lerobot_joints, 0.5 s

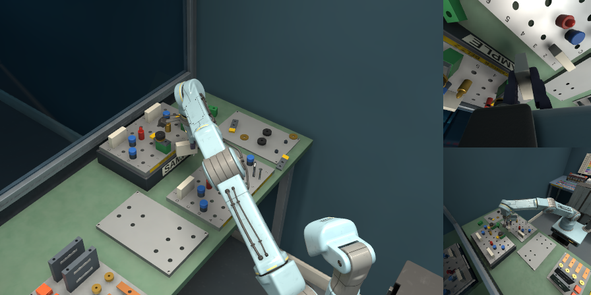R joints 18 55 -31 41 -10 108 55, 651 -317 1004, -1 -1 -100, -80 60 0, 19. Torso joints 449. Base. Camera -138 662 2070, 42 -63 -66, -81 -59 4
{"j1.pos": 18.2, "j2.pos": 54.6, "j3.pos": -31.0, "j4.pos": 41.1, "j5.pos": -10.1, "j6.pos": 107.6, "j7.pos": 54.7, "grip.pos": 27, "t1.pos": 449.5, "forward.pos": 0.0, "left.pos": 0.0, "turn_left.pos": 0.0}

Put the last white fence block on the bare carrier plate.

{"j1.pos": 29.5, "j2.pos": 56.0, "j3.pos": -21.7, "j4.pos": 44.5, "j5.pos": -12.7, "j6.pos": 98.3, "j7.pos": 16.2, "grip.pos": 13, "t1.pos": 449.5, "forward.pos": 0.0, "left.pos": 0.0, "turn_left.pos": 0.0}
